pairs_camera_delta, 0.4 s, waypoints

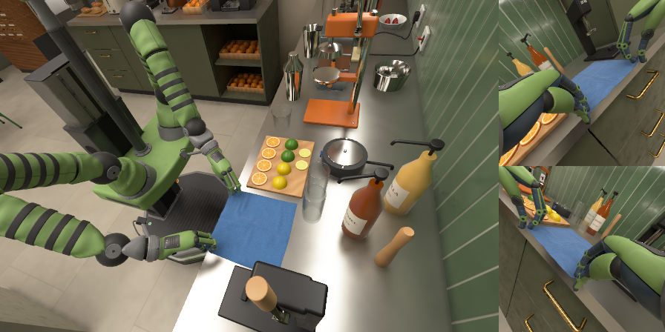R -134 252 725, 46 47 76, 87 -41 -27, 9, tips 15 30 146, 23 53 144, 6 55 144. L -63 84 847, 32 79 52, -59 -26 76, 7, tips 15 -31 146, 23 -52 144, 6 -55 144. Camera 707, -14 -62 -77

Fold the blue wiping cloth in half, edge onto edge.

R: position x=-2 y=-3 z=+1 rotation rx=+0.1 ry=-0.1 rz=+0.0 grip=-9 thumb thumb_x=+0 thumb_y=+9 thumb_z=-2 index index_x=+0 index_y=-8 index_z=+0 middle middle_x=+0 middle_y=-8 middle_z=+0 | L: position x=-4 y=+1 z=+0 rotation rx=+0.2 ry=-0.1 rz=+0.1 grip=-7 thumb thumb_x=+0 thumb_y=-6 thumb_z=-1 index index_x=+0 index_y=+10 index_z=-1 middle middle_x=+0 middle_y=+8 middle_z=+0
